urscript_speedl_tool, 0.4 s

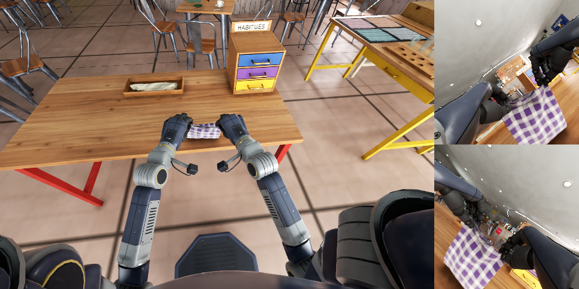R 13 460 417, -33 67 67, -29 -74 60, 0, tips 15 45 125, 25 52 126, 5 52 126, -12 44 120, -28 49 109. L -108 459 404, 18 67 72, -16 74 -65, 0, tips 16 -54 122, 21 -67 125, 4 -68 125, -12 -63 121, -28 -65 110. Base. Head -6 54. Camera 660, 0 81 58, 100 0 0

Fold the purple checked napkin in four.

speedl(in_tool([-0.001, 0.094, -0.089, 0.00, 0.00, 0.00]), a=5) # right
rq_move(255) # right
set_thumb([0.000, 0.000, 0.000]) # right
set_index([0.000, 0.005, 0.003]) # right
set_middle([0.000, 0.000, 0.000]) # right
set_ring([0.000, 0.000, 0.000]) # right
set_little([0.000, 0.000, 0.000]) # right
speedl(in_tool([0.001, -0.091, -0.085, 0.00, 0.00, 0.00]), a=5) # left
rq_move(255) # left
set_thumb([0.000, 0.000, 0.000]) # left
set_index([0.000, 0.000, 0.000]) # left
set_middle([0.000, 0.000, 0.000]) # left
set_ring([0.000, 0.000, 0.000]) # left
set_little([0.000, 0.000, 0.000]) # left
set_base([0.000, 0.000, 0.000])
set_head([0.00, 0.00])
